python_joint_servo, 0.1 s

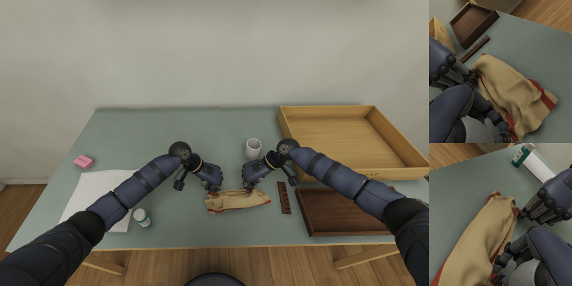R joints 43 39 -63 84 90 -65 -70, 475 -143 16, 0 -2 -100, -15 99 -2, 0, tips 9 46 121, 21 51 123, 7 45 63, -10 43 56, -22 42 51. L joints 34 18 -50 83 -113 73 122, 463 10 17, 0 1 -100, 14 99 1, 0, tips 15 -40 123, 17 -53 124, 7 -45 63, -10 -43 56, -22 -42 51. Torso joints 805. Base. Head 0 49. Camera 129 -1 674, 66 0 -75, 0 -100 0
right.servo_j([0.749, 0.678, -1.100, 1.458, 1.571, -1.136, -1.225])
right.gripper.move(0.000)
right.move_thumb(0.009, 0.046, 0.121)
right.move_index(0.021, 0.051, 0.123)
right.move_middle(0.007, 0.045, 0.063)
right.move_ring(-0.010, 0.043, 0.056)
right.move_little(-0.022, 0.042, 0.051)
left.servo_j([0.589, 0.316, -0.867, 1.453, -1.977, 1.281, 2.128])
left.gripper.move(0.000)
left.move_thumb(0.015, -0.040, 0.123)
left.move_index(0.017, -0.053, 0.124)
left.move_middle(0.007, -0.045, 0.063)
left.move_ring(-0.010, -0.043, 0.056)
left.move_little(-0.022, -0.042, 0.051)
torso.move(0.805)
base.move(0.000, 0.000, 0.000)
head.move(-0.001, 0.850)

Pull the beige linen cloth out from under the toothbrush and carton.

right.servo_j([0.770, 0.649, -1.099, 1.426, 1.569, -1.145, -1.216])
right.move_thumb(0.017, 0.059, 0.115)
right.move_index(0.019, 0.037, 0.116)
right.move_ring(-0.011, 0.042, 0.056)
right.move_little(-0.021, 0.041, 0.052)
left.servo_j([0.614, 0.316, -0.855, 1.421, -1.957, 1.293, 2.108])
left.move_thumb(0.017, -0.058, 0.115)
left.move_index(0.020, -0.036, 0.116)
left.move_ring(-0.010, -0.044, 0.056)
left.move_little(-0.021, -0.041, 0.051)
